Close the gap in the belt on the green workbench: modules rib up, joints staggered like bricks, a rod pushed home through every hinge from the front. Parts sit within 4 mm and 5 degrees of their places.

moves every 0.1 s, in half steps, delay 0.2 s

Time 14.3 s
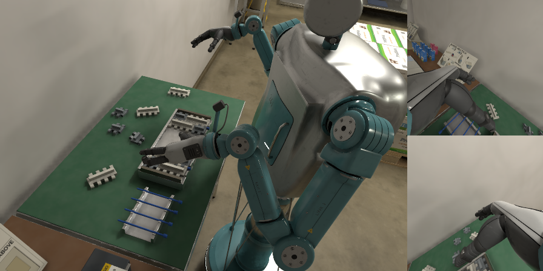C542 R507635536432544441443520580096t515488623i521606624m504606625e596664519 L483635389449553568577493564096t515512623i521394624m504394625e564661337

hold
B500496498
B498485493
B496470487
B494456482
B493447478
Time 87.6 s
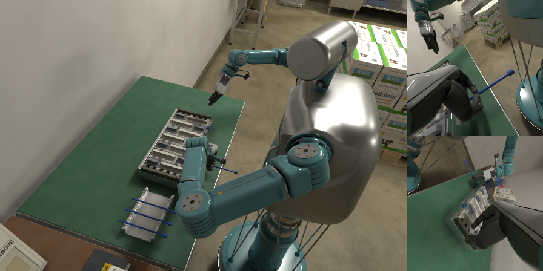C542 R523695526460591512471500404011t516529624i515565626m506544574e614653565 L524716446515599496476500403000t518463606i519448608m506455563e508659354

L495500503496510489500
L496500505498510488500
L497500502
hold
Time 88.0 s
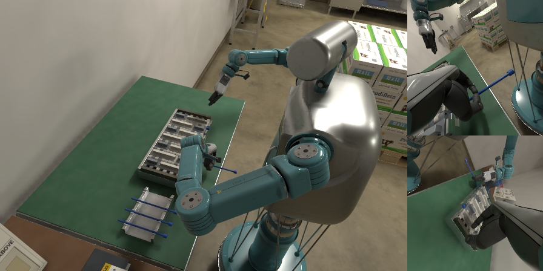C542 R523695526460591512471500404011t516529624i515565626m506544574e614653564 L524716446521597493471500404000t518463606i519448608m506455563e508659356

hold
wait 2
L497500502
L493500504500502500500
L491500505
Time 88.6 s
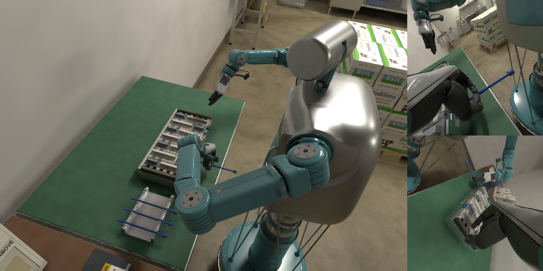C542 R523695526460591512471500404011t516529624i515565626m506544574e614653565 L524716446524597493470500405000t518463606i519448608m506455563e508660357

L490500506
L489500504
L488500502
L490498503
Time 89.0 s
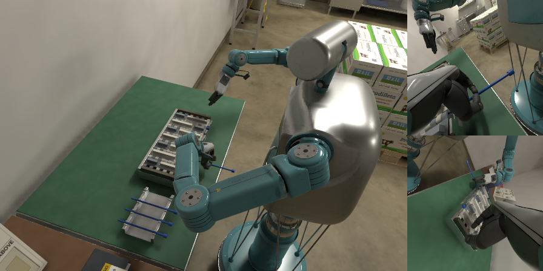C542 R523695526460591512471500404011t516529624i515565626m506544574e614653565 L522716447524597493469500405000t518463606i519448608m506455563e507660358

L490498503
L489500504e496492505
L489500504
L489500504
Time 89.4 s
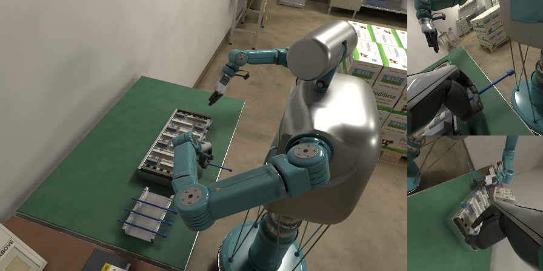C542 R523695526460591512471500404011t516529624i515565626m506544574e614653565 L519716448524597493469500405000t518463606i519448608m506455563e507659360

L488500502
L488500502
L490500503
L490502503
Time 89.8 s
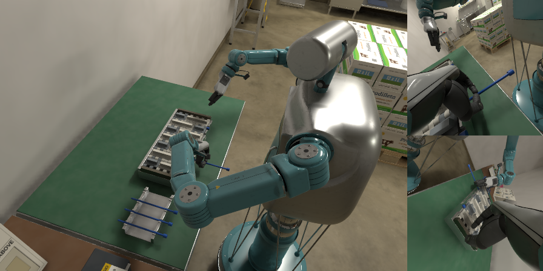C542 R523695526460591512471500404011t516529624i515565626m506544574e614653565 L517716449524597493469500405000t518463606i519448608m506455563e506659361

L489500504
L489500504
L489500504t501494498i502507495
L490500503
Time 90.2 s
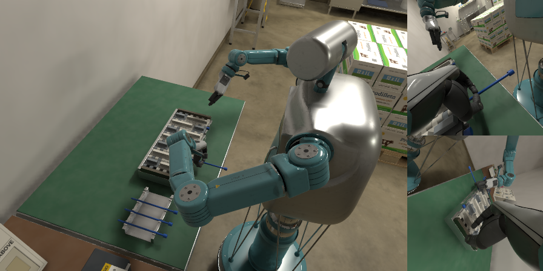C542 R523695526460591512471500404011t516529624i515565626m506544574e614653565 L515716449524597492469500405000t518463606i519448608m506455563e506659362

L492500502
hold
hold
hold
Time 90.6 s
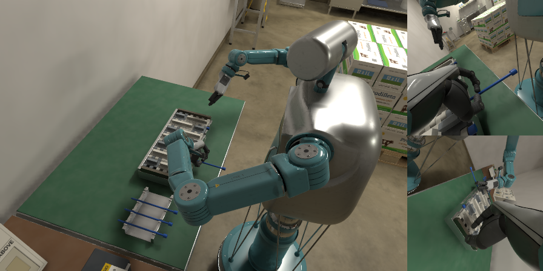C542 R523695526460591512471500404011t516529624i515565626m506544574e614653565 L513716450524597493469500405000t519465607i525449609m506455563e506659363

L498500501t499496499i495504497
L495500503t500499500i498501499
L495500503t500501500i501499500
Lt501503500i504499500
L513502495500500504500t500503500i503498500
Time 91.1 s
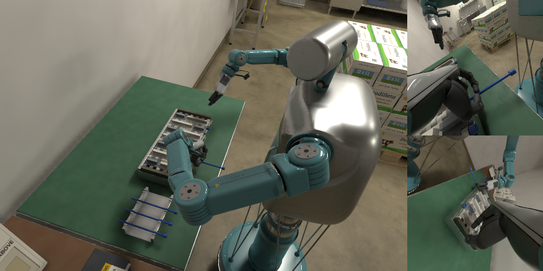C542 R523695526460591512471500404011t516529624i515565626m506544574e614653565 L512716450524597493469500405000t519464607i523448609m506455563e506659363

L535504490503500510500t500505500i502494500m500501502
L566506479504498516500t498509500i498487500m500501506
L592506472504498520500t498509501i495485500m500500507
L604506470507498521500i492489499m500500506
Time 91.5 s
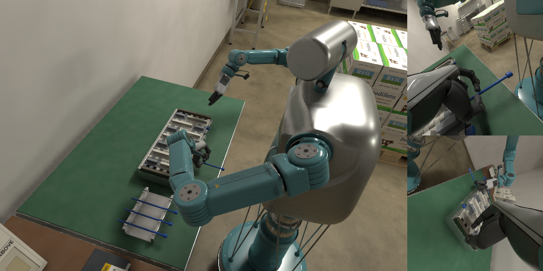C542 R523695526460591512471500404011t516529624i515565626m506544574e614653565 L515717449520598493469500405002t519467607i526446609m506455563e506659361

L603506471507500521500t499501500i494495499m500500506
L579504477507500517500i496499499
L551502485504500511500i498500500m500500503
L524502494501500506500e503506498
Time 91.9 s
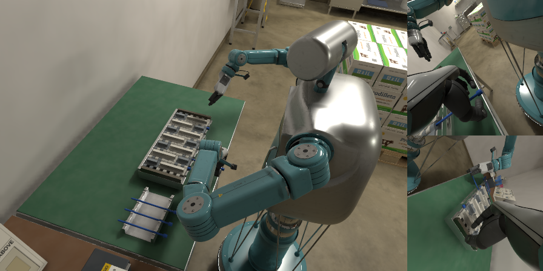C542 R523695526459591512471500404011t516529624i515565626m506544574e614653565 L535718443505600498470499404017t517476607i520431608m506456571e510661352

Li499500500m500500501
L500500500
hold
hold
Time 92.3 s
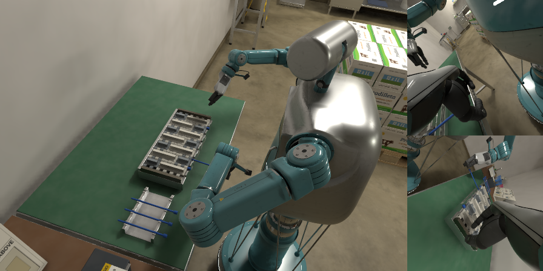C542 R523695526460591512471500404011t516529624i515565626m506544574e614653564 L541719441499600500471500404016t517475607i518431608m506456574e511663351

hold
L498500505t500495500i500505500
L495502512t500498499i500502499
L489502517501498497500t500498500i500502500
L484500520t500501500i500501500
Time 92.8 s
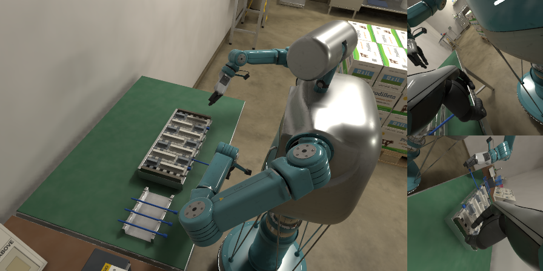C542 R523695526460591512471500404011t516529624i515565626m506544574e614653564 L541719442499600500470500404013t517473607i517433608m506456574e511663351

L476498518t500499499i500503499m500500499
L468498516502500503500t500498500i500503500m500500501
L458496514503500510500t500498499i500502499m500500499
L451496515504500516500t501496499i501504499m500500497
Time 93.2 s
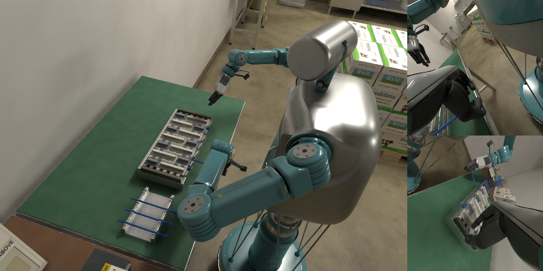C542 R523695526460591512471500404011t516529624i515565626m506544574e614653565 L537719446500600500471500404011t517472606i518435607m506456574e510662354

L446496518505500522500t501494498i501506498
L442496519507500526500m500500497
L442496519508500527500t500502501i499497501m500500502
L442498516508500527500
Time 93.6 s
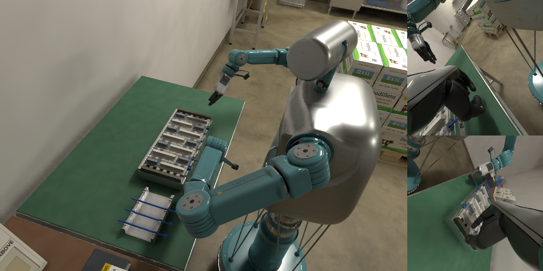C542 R523695526460591512471500404011t516529624i515565626m506544574e614653564 L524718450485599504471500404002t518466605i519441606m506456571e508661356

L447500516506500524500
L453500514506500519500m500500502
L461498512506500515500
L471498509503500510500
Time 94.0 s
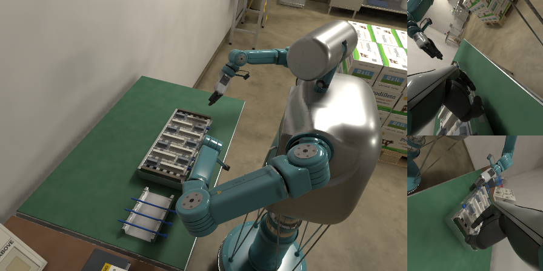C542 R523695526460591512471500404011t516529624i515565626m506544574e614653564 L514717453470595509471500404008t518470606i518436607m506456573e508661356

L482500505
L490500503
hold
hold
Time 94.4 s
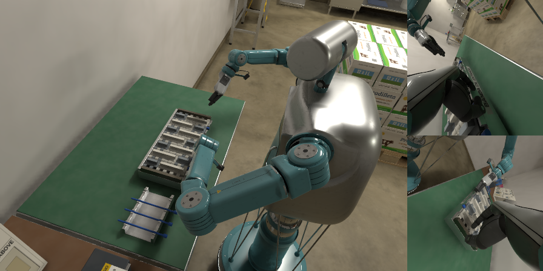C542 R523695526460591512471500404011t516529624i515565626m506544574e614653564 L508717455465593511471500404008t518470606i518436607m506457574e508661357

hold
L502498499t498500501e497492499
L505492497
L509478495
L507464492
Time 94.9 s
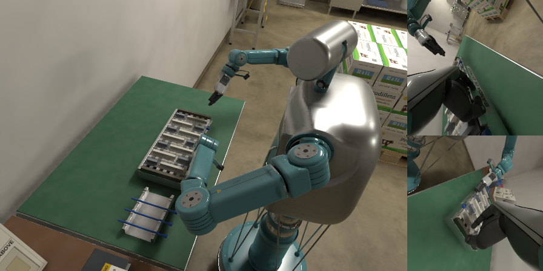C542 R523695526460591512471500404011t516529624i515565626m506544574e614653564 L508717455464593511471500404008t518470606i518436607m506457574e508659357

L499450482500500496500
L486444471498500492500t501500499
L469448456496500489500
L455458440494500485500t501500500
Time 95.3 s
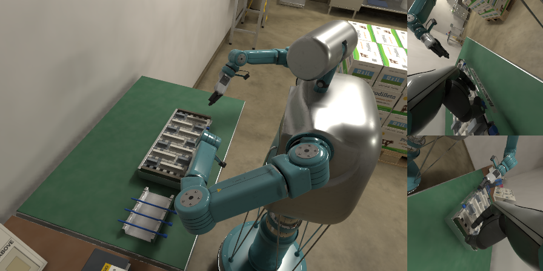C542 R523695526460591512471500404011t516529624i515565626m506544574e614653564 L509710453465593511471500404009t517470607i518436607m506457574e507656355

L440476425493500479500
L433490416494500476500
L431500412494500476500
L430504411492500477500
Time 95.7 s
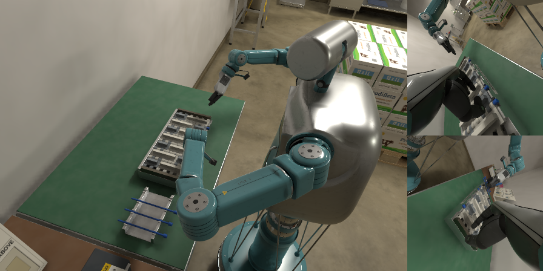C542 R523695526459591512471500404011t516529624i515565626m506544574e614653564 L500701441476597507471500404009t518470606i518436607m506457574e509646344

L433512411491500475500
L434518413494500476500
L436528417494500476500
L438534420493500479500e491508516
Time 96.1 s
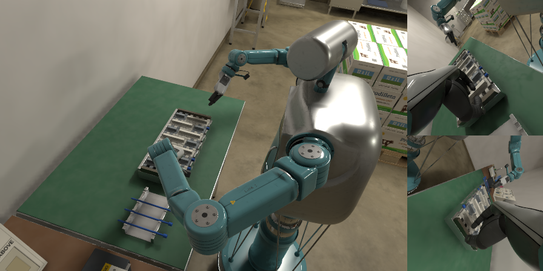C542 R523695526459591512471500404011t516529624i515565626m506544574e614653564 L486702422493600502471500404009t518470607i518436607m506457574e513645336

L447540433493500483500
L457538446493500488500
L473534464495500491500
L484526479497500495500
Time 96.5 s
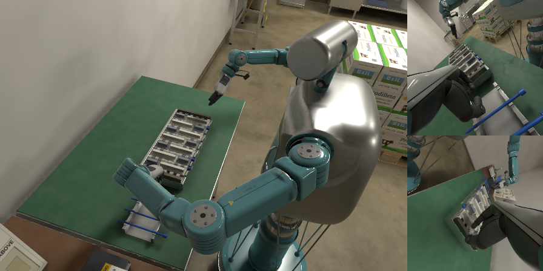C542 R523695526460591512471500404011t516529624i515565626m506544574e614653564 L473710404510599498471501404009t518470607i518436607m506457574e511648340

L493514492
hold
L500500500
hold
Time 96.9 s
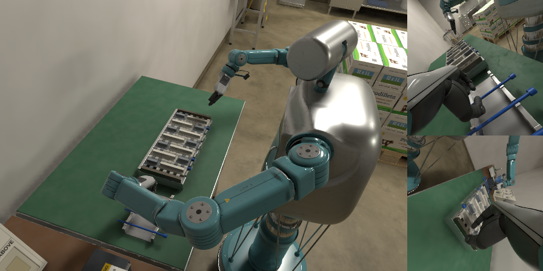C542 R523695526460591512471500404011t516529624i515565626m506544574e614653564 L470714400514599497471501404009t518470607i518436607m506457574e510650342

hold
hold
L500506500
L498514501
L499524503498500501500
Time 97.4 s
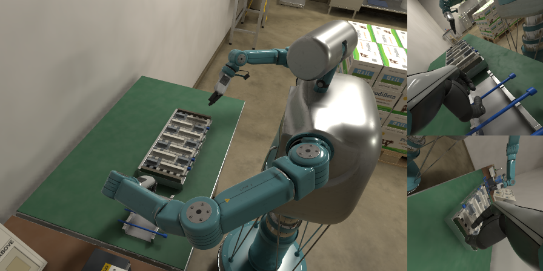C542 R523695526460591512471500404011t516529624i515565626m506544574e614653564 L470714400513599496471500404009t518470607i518436607m506457574e510650342

L501528502
L502524499
L500514500
L500506500
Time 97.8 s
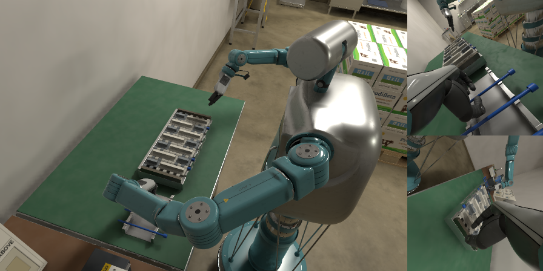C542 R523695526460591512471500404011t516529624i515565626m506544574e614653564 L470719400513599495471499404009t518470607i518436607m506457574e510652344

L500502500
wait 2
Lt500495500i501504501
hold
Li501505500
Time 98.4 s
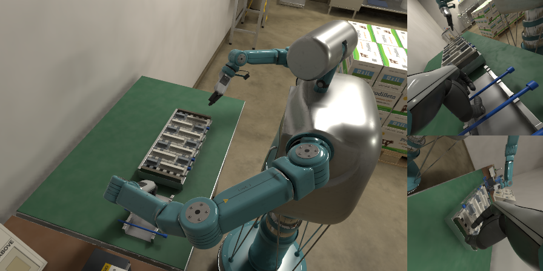C542 R523695526460591512471500404011t516529624i515565626m506544574e614653564 L470720400513599495471499404009t518470607i518436607m506457574e510653344

Li500505500
Li500505500
Lt500499500i500505500
Lt500503500i501505500
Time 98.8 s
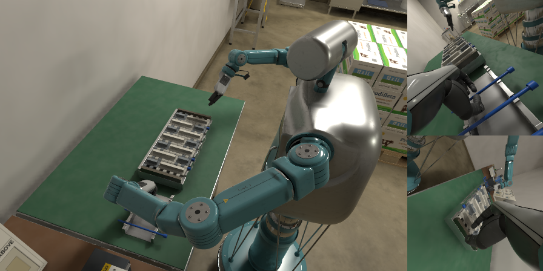C542 R523695526460591512471500404011t516529624i515565626m506544574e614653564 L470720400513599495471499404001t518465607i518442608m506457574e510653344

Lt500501499i500501499
Lt500498498i500503498m500500499
Lt501494497i501504497m500500497
Lt500499500i500502500m499500500
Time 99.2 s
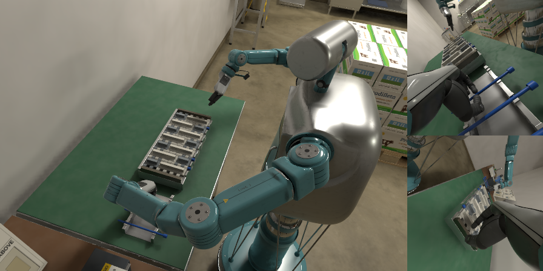C542 R523695526460591512471500404011t516529624i515565626m506544574e614653564 L470720400513599495471499404000t518466606i519446608m507457574e510653344

Li500499501m500500501
Lt500499500i500501500m500500501
Lt500497499i500502499m500500498
L500500500i500503499m500500497
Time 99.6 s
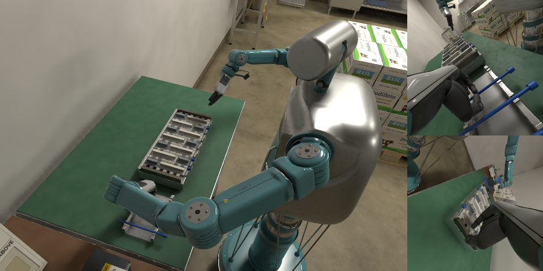C542 R523695526460591512471500404011t516529624i515565626m506544574e614653564 L470720400513599495471499404000t518465606i519447607m506457574e510653344

L500496500t500497499m500500497
L504486503t500497499m500500497
L508474507t500496499i501504498m500500497
L519464517t500495498m500500497
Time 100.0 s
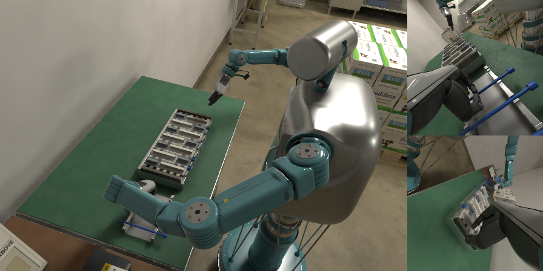C542 R523695526460591512471500404011t516529624i515565626m506544574e614653564 L470720400513599495471499404000t518464606i519448608m506457571e510653344

L532456528i501505497m500500497
L546454541t501494498i501506497m500500497e506472478
L559458552502498499500t501494497i501507496m500500497
L568462561
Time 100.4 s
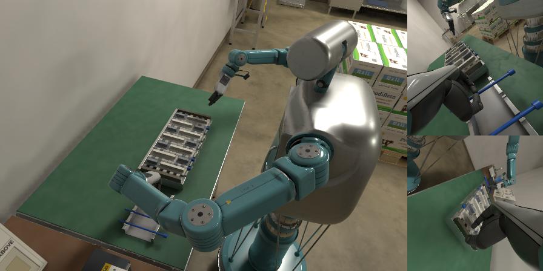C542 R523695526460591512471500404011t516529624i515565626m506544574e614653564 L475712405513599495471499404000t518463606i519448608m506456567e511650341

L572468563501498497500m500499498
L573476565
L573484565
L574492567e487492521
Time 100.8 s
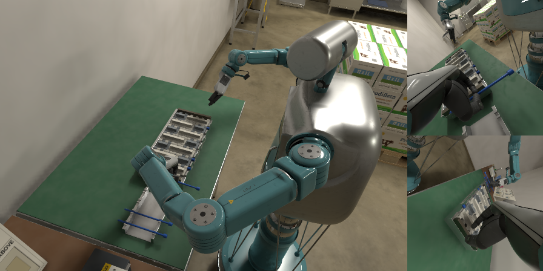C542 R523695526460591512471500404011t516529624i515565626m506544574e614653564 L490704417513599496473499404000t518463606i519448608m507456564e512646338

L574500567501498497500
L574506567
L576510568502498499500
L575514566502498499500
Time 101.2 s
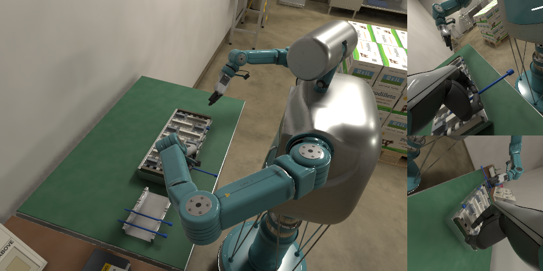C542 R523695526460591512471500404011t516529624i515565626m506544574e614653564 L505703431514599496473499404000t518463606i519448608m507455564e509645342

L574516567
L570522564
L565530560500498500500e486516561
L551538552e490520556
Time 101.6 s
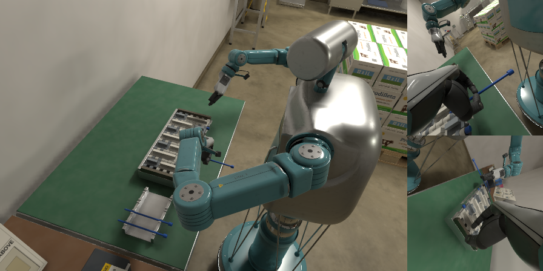C542 R523695526460591512471500404011t516529624i515565626m506544574e614653564 L521706445515599496474500403000t518463606i519448608m507455564e505647352

L532540542502498499500e497526548
L512536530
L497524520
L489514513
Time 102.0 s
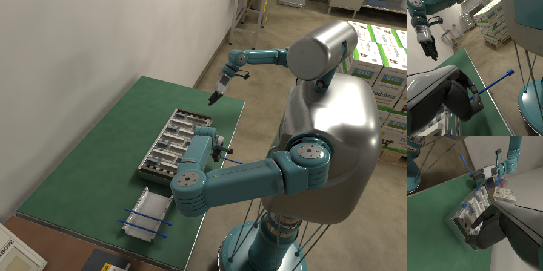C542 R523695526460591512471500404011t516529624i515565626m506544574e614653565 L531714456515599496475500403000t518463606i519448608m507455564e503652364

L486506508
L490502503
hold
hold
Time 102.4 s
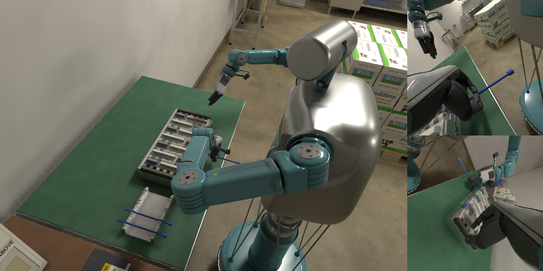C542 R523695526460591512471500404011t516529624i515565626m506544574e614653565 L529717458515599496476500403000t518463606i519448608m507455564e504654368

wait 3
L498500501497504495500
L496498500495512487500
L493496504496514484500
L491498505499508489500
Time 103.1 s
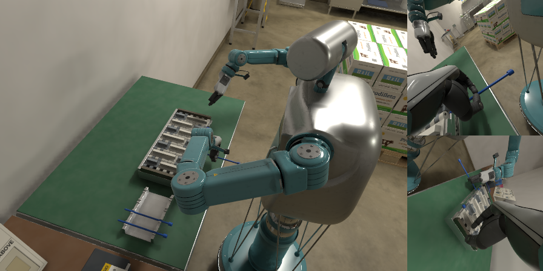C542 R523695526460591512471500404011t516529624i515565626m506544574e614653564 L528717458516599496475500403000t518463606i519448608m507455564e504654368

L490500503
L488500502
L488500502
L489500504
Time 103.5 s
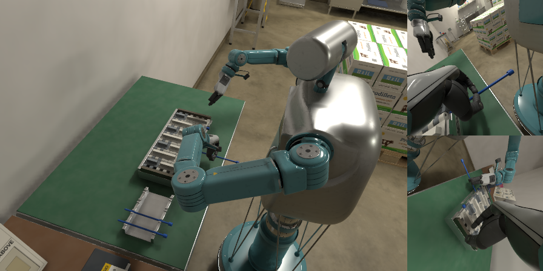C542 R523695526460591512471500404011t516529624i515565626m506544574e614653564 L527716459524597493468500405000t518463606i519448608m507455564e504656370

L489500504
L489500504
L489500504
L489500504
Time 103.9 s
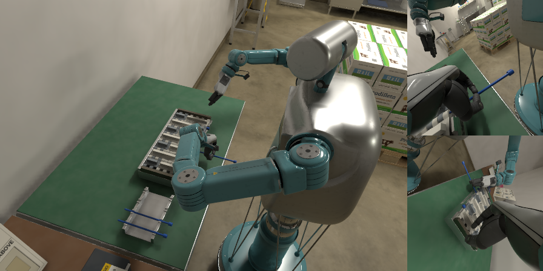C542 R523695526460591512471500404011t516529624i515565626m506544574e614653565 L524716459524597493468500405000t518463606i519448608m507455564e504656371

L488500502
L489500501
L490500503
L489500504
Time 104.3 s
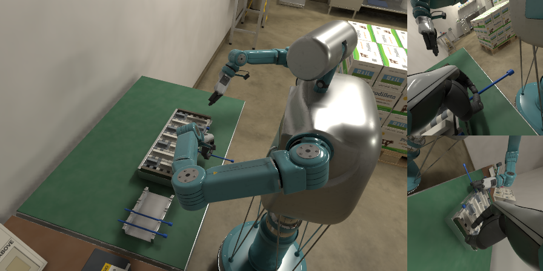C542 R523695526460591512471500404011t516529624i515565626m506544574e614653565 L522716460524597493469500405000t518463606i519448608m507455564e504656372

L489500504
L489500504
L489500504
L488500502
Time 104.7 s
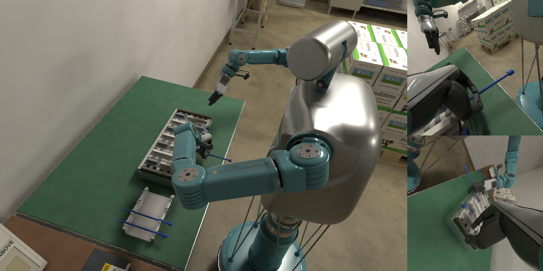C542 R523695526460591512471500404011t516529624i515565626m506544574e614653565 L520716461524597493468500405000t518463606i519448608m507455564e504656373

L489500501e498492505
L490500503
hold
L498500501
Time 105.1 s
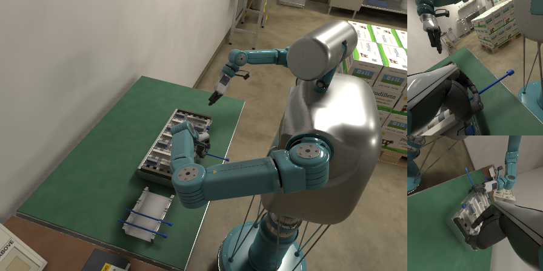C542 R523695526460591512471500404011t516529624i515565626m506544574e614653564 L517716462524597493468500405000t518463606i519448608m507455564e504655374

hold
hold
L496500500t500497499i501504498
L494500501t499500500i500501500
L495500503t500501500i500499500
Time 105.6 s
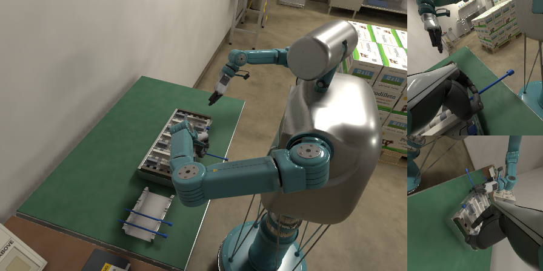C542 R523695526460591512471500404011t516529624i515565626m506544574e614653564 L516716462524597493468500405000t518463606i519448608m507455564e504655374

L498500501t500502500i499498500
L514502497502500503500t501503500i500497500
L535502490502498508500t500504500i499494500m500500502
L565504480504498516500t500509501i499488500m500502504
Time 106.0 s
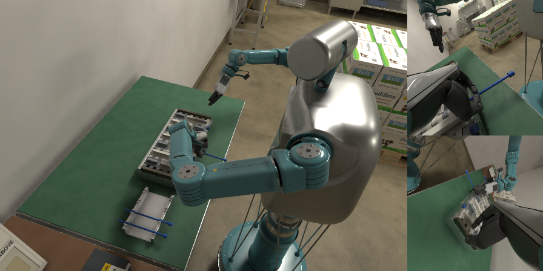C542 R523695526460591512471500404011t516529624i515565626m506544574e614653564 L515716462523597493468500405000t518464606i519447608m507455564e504655375

L588506474504498520500t499510500i498487499m500501507
L604508472505498522500t499507500m500501507
L600506474507498521500m500500506
L578504480507498517500
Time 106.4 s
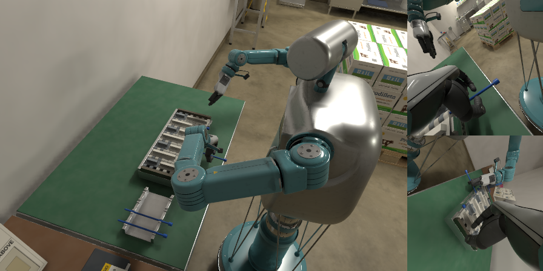C542 R523695526459591512471500404011t516529624i515565626m506544574e614653564 L527717458513599495470499405010t518472607i518436608m507457568e503654369

L550502486504498511500
L524500494
L506500499501500502500m500499501
hold
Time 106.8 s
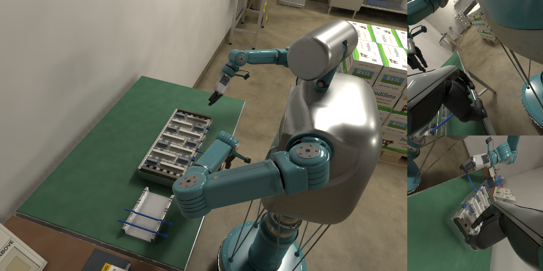C542 R523695526460591512471500404011t516529624i515565626m506544574e614653564 L544718454500600500471500404015t517475606i517432607m507457573e505658367

hold
L500500500
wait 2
L498500505t501495500i501505500
L494502510
L488502516
